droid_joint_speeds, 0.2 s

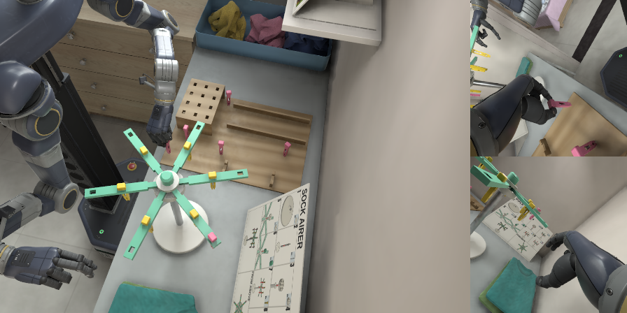R joints 105 18 -10 109 85 -108 -64, 254 -476 1053, 59 -2 -81, 79 21 57, 70, tips 15 4 125, 24 89 126, 6 89 125, -10 40 66, -21 39 60. L joints 69 37 -119 124 47 -64 -51, 268 6 896, 30 -9 -95, 29 96 0, 7, tips 15 -31 124, 16 -61 125, 7 -44 65, -10 -41 58, -21 -41 53. Torso joints 630. Base. Camera 623 -575 1893, -10 50 -86, 97 25 3

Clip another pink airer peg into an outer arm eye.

[0.00, 0.00, 0.00, 0.00, 0.00, 0.00, 0.00, 0.26, 0.000, 0.000, 0.000, 0.000, 0.000, 0.000, 0.000, 0.000, 0.000, 0.000, 0.000, 0.000, 0.000, 0.000, 0.000, -0.02, 0.00, 0.03, 0.00, 0.01, -0.02, 0.00, 1.00, 0.000, 0.000, 0.000, 0.000, 0.000, 0.000, 0.000, 0.000, 0.000, 0.000, 0.000, 0.000, 0.000, 0.000, 0.000, 0.000, 0.000, 0.000, 0.00]
